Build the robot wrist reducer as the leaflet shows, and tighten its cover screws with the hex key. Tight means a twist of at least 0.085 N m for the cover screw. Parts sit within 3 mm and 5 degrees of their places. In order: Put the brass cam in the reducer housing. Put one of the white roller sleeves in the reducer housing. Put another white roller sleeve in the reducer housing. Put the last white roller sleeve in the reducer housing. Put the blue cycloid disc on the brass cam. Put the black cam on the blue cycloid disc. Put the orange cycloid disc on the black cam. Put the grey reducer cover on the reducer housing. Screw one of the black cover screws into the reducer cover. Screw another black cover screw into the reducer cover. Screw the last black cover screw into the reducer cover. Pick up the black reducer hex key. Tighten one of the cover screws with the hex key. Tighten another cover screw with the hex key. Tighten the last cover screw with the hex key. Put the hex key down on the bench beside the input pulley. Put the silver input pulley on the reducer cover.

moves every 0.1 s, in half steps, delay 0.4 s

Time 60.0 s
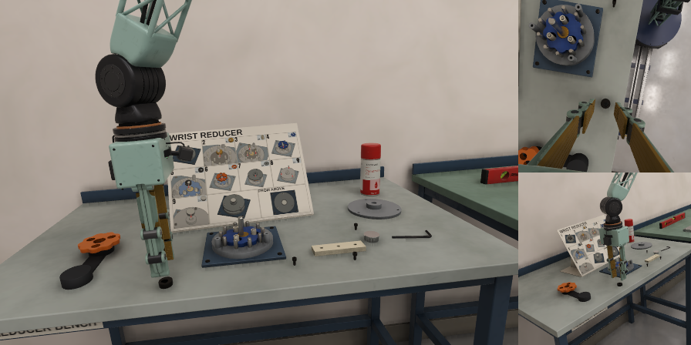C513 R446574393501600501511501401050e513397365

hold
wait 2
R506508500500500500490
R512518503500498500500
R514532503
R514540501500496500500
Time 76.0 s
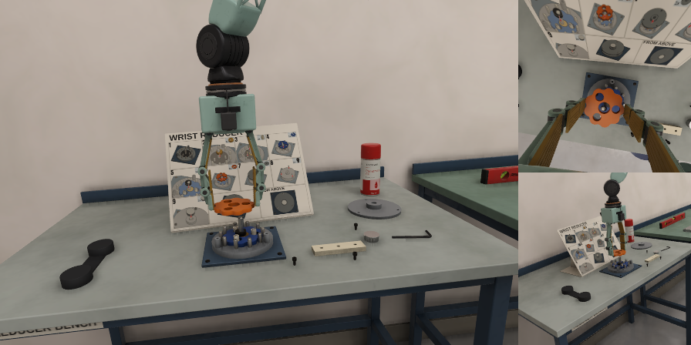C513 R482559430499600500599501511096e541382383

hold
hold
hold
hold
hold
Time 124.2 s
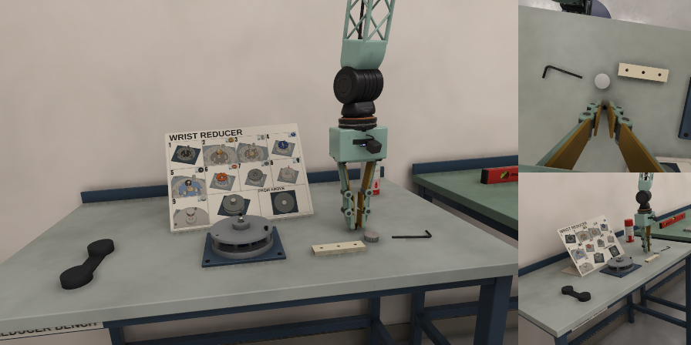C513 R558582443500600500400500491010e574384413

hold
R500488500500498500500
R498476498500494500500
R492468496500476500500
R482466495500458500500
R470466492498442498500
R461468490498434498500
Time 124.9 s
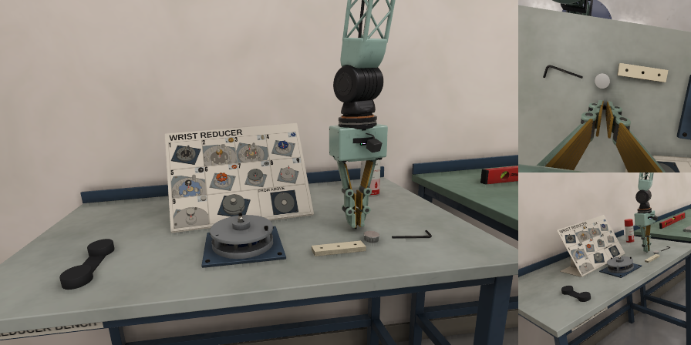C513 R558580443500600500401500490009e574383412

R453472487500430500500
R449474485500430502500
R443476485498430502500
R441478483498432502500
R437482482498432502500
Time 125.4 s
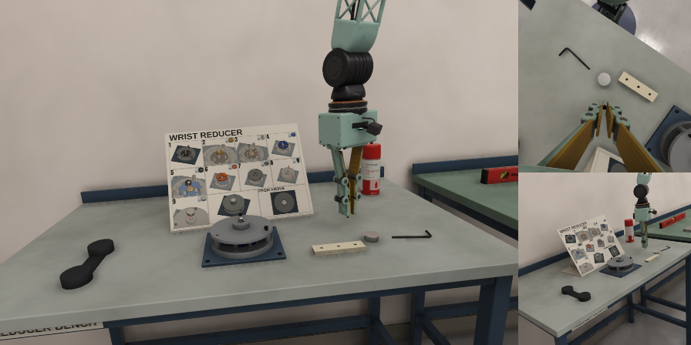C513 R551571441501600500417501444009e574377404

R437484482498432502500
R435486482498432502500
R435486480500432502500
R433488480500432502500
R433488480498432504500
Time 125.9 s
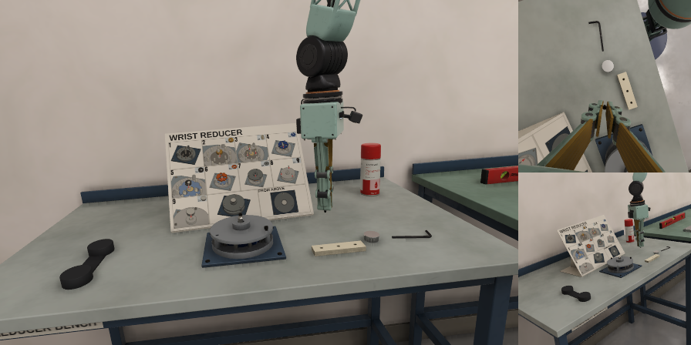C513 R535565436501600500469501405009e567375395

R433490482498432502500
R433492482498432502500
R431494480498432502500
R433494480500432504500
R433494480500432504500
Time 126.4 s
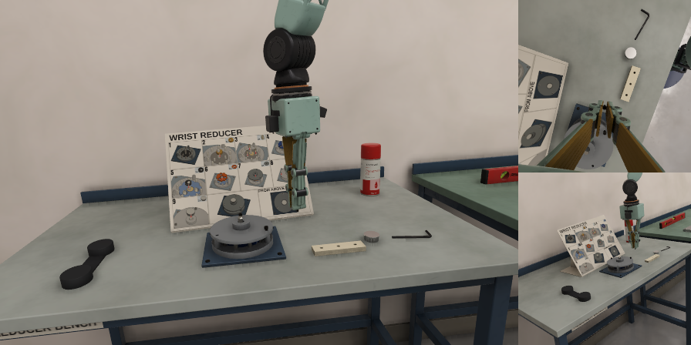C513 R517561431501600500534500406009e558375388

R433496480498432504500
R435498482498432502500
R435500482498430502500
R437502482500430502500
R439504482500430504500
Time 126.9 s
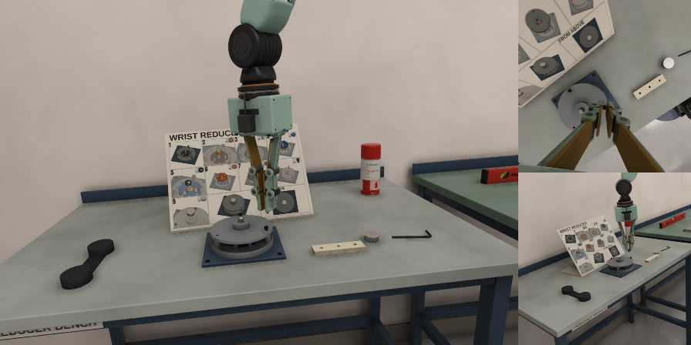C513 R498559425501600501584499446009e549377383

R445506483500430504500
R451508485500432502500
R459510488498438502500
R466512492498446502500
R480520495500458504500
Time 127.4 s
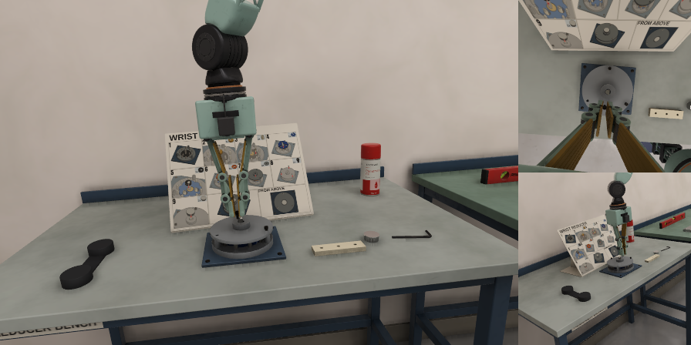C513 R481560420501600500599499510009e540381379

R488524495500470504500
R494522498500484502500
R498518500
R500512500
hold
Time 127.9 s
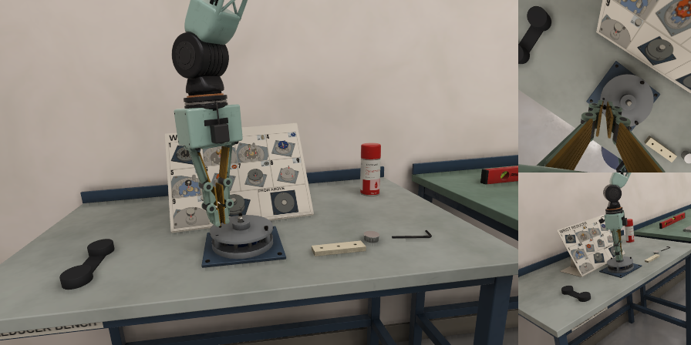C513 R472564418501600500582499557009e533386378

hold
hold
hold
hold
hold
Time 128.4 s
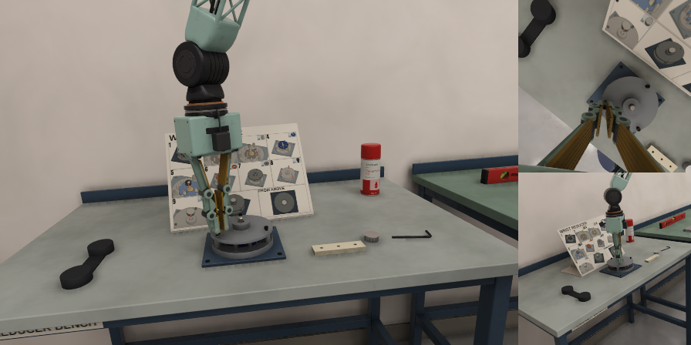C513 R472567418500600500579500561009e531388379

R498500502
R498502504
R496502506
R496502508
R494502508
R494502508
R496502506
R500504502
R502508500
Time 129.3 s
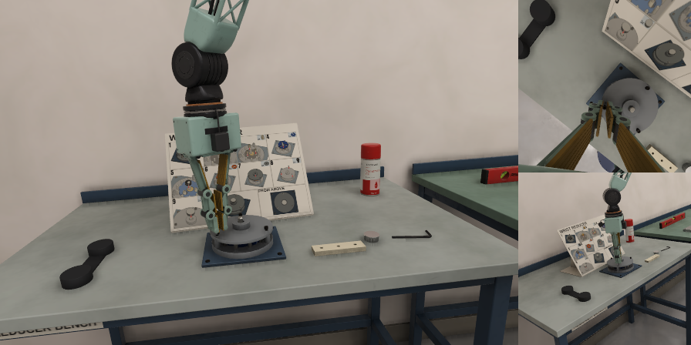C513 R471567419500600500579500561009e530389380

R500508500
R500506500
R500506500
R500508500
R500508500
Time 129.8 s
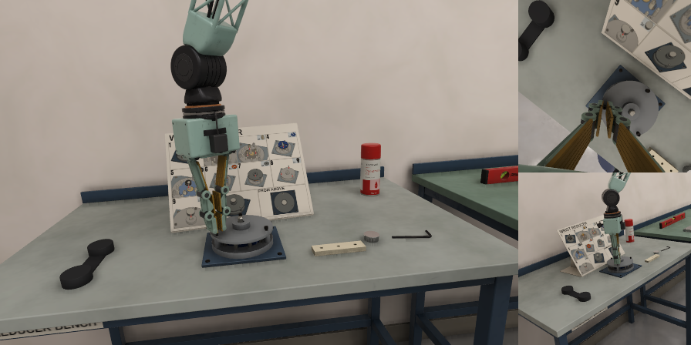C513 R470568420500600500580500561009e529390381

R500506500
hold
R500500500
hold
hold
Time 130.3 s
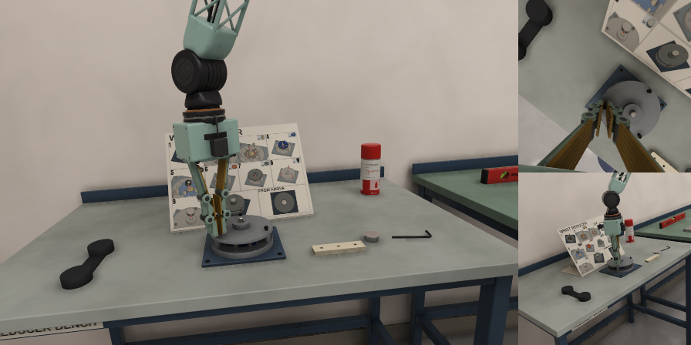C513 R470570420500600500580500561009e528391382

hold
hold
hold
R500500500500534500500
R500502500500566500500
R500502500500578500500
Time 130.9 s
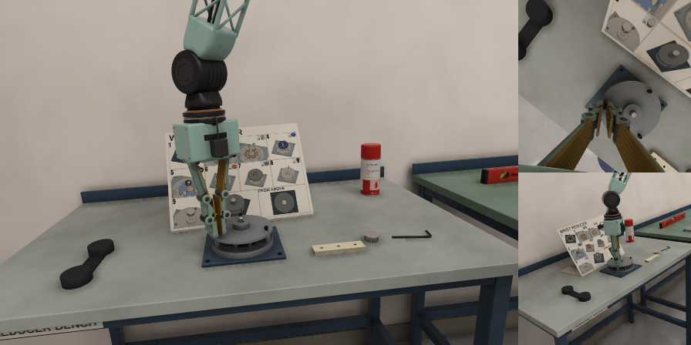C513 R470570420500600500580500561009e528391382

R500502500500578500500
R500502500500578500500
R500502500500578500500
R500502500500578500500
R500502500500578500500
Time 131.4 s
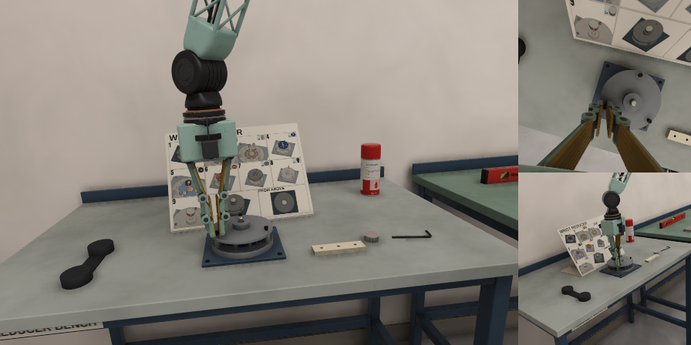C513 R470570420500600500598500517009e528391382

R500502500500578500500
R500502500500576500500
R500502500500578500500
R500502500500578500500
R500502500500578500500
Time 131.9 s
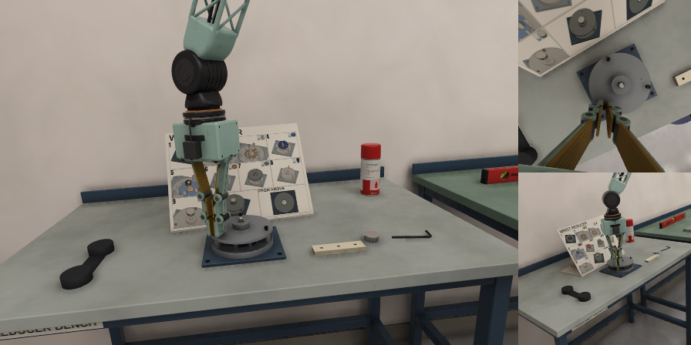C513 R470571420500600500584500446009e528391382

R500502500500578500500
R500502500500578500500
R500502500500578500500
R500502500500576500500
R500502500500576500500
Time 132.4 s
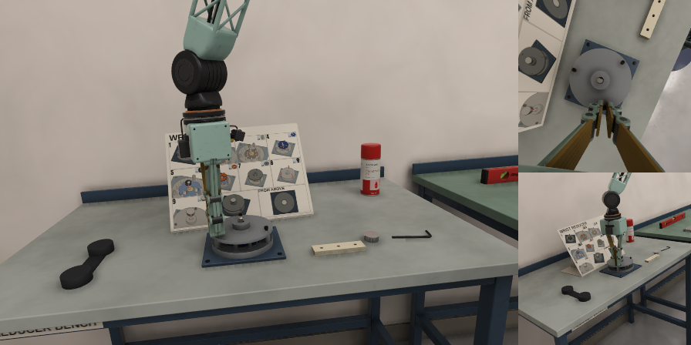C513 R470571420500600500525500403009e528391382

R500502500500578500500
R500502500500578500500
R500502500500578500500
R500502500500578500500
R500502500500578500500
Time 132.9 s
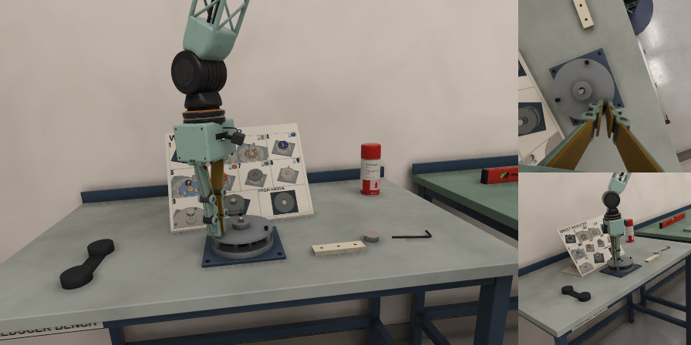C513 R470571420500600500453500412009e528391381

R500502500500578500500
R500502500500578500500
R500502500500578500500
R500502500500578500500
R500502500500576500500
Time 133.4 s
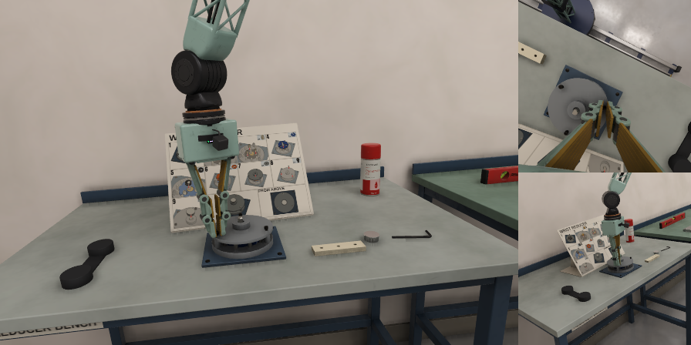C513 R470571420500600500405500468009e528391382

R500502500500578500500
R500502500500578500500
R500502500500578500500
R500502500500576500500
R500502500500578500500
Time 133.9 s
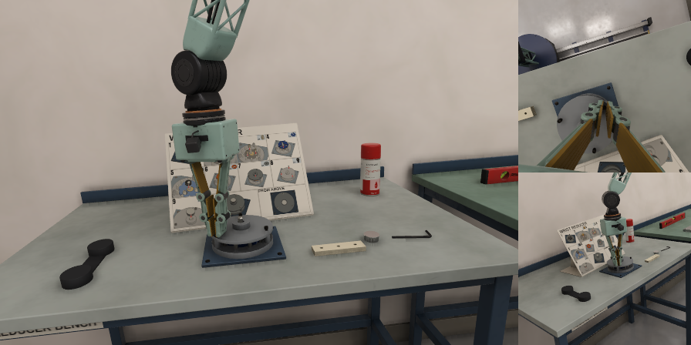C513 R470571420500600500409500540009e528391382

R500502500500578500500
R500502500502578500500
R500502500502578500500
R500502500500578502500
R500502500500572502511
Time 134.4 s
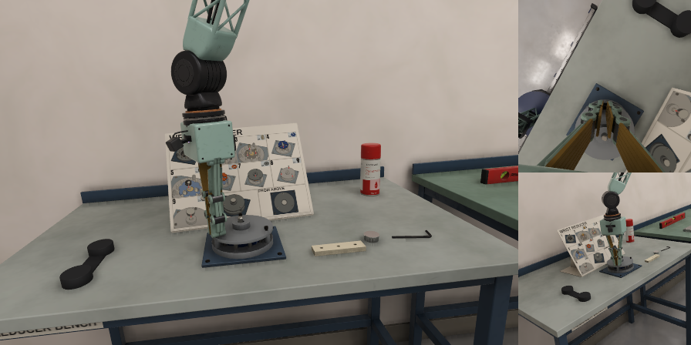C513 R470571420500600500461500592009e528391382

R500502500500544500500
hold
R500500502500502500500
R500500500
hold
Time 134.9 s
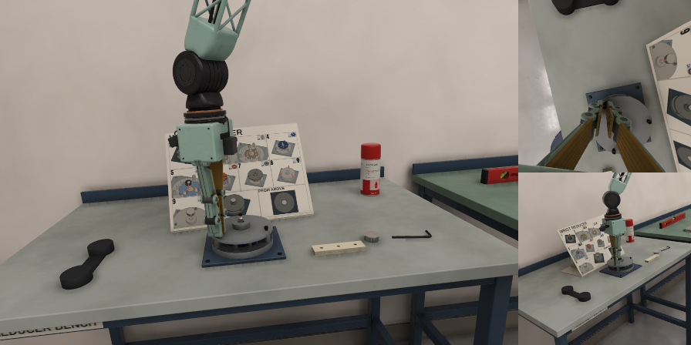C513 R470571420500600500529500596015e528391382

hold
R500480500
R500460500
R500448500
R500454500
R500474500
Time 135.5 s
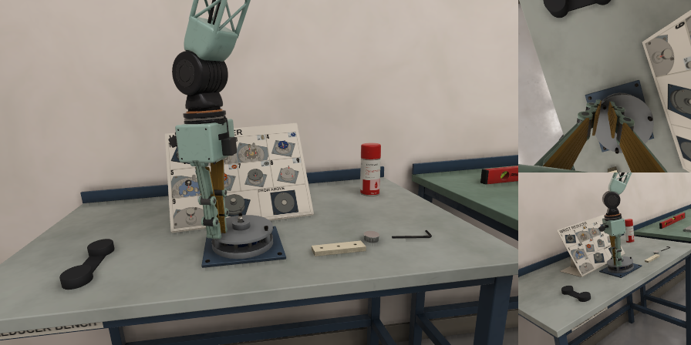C513 R470571420500600500532500595020e528391382

R500492500
hold
hold
B501500500
B509500500
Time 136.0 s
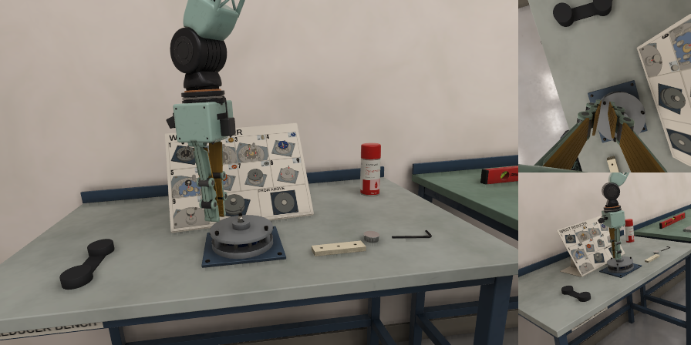C513 R470560420499600501532500595020e534385378

B522500500
B537499501
B547499501
B550500501
B546500501
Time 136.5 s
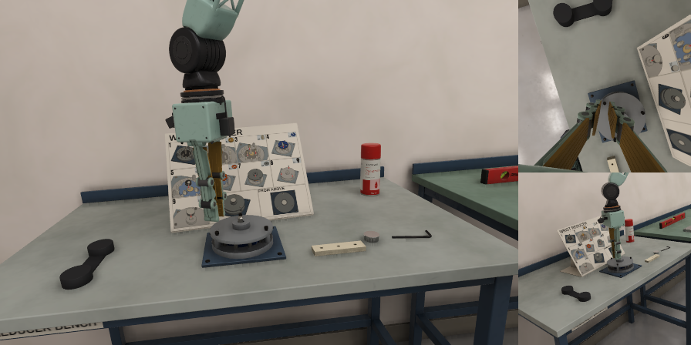C513 R469560420499600500532500595020e532385378

B537500501
B523500500
B508500500
hold
hold
